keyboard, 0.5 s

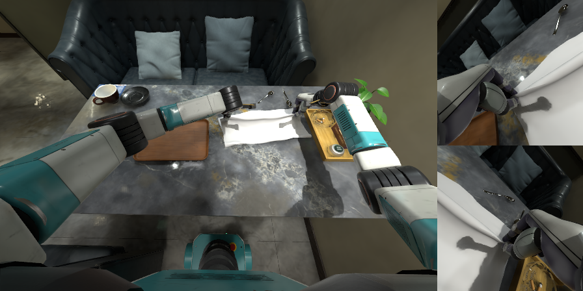R 375 514 506, 0 100 0, -13 0 99, 0, tips 16 39 123, 24 52 120, 8 50 124, -8 29 64, -17 31 57. L 37 513 477, 0 100 0, 12 0 -99, 0, tips 16 -38 123, 23 -52 120, 8 -51 125, -8 -28 64, -17 -31 57. Camera 563, 0 85 53, 100 0 0

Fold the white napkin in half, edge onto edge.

R> d3 r17 s15 k1 L> d3 r19 s16
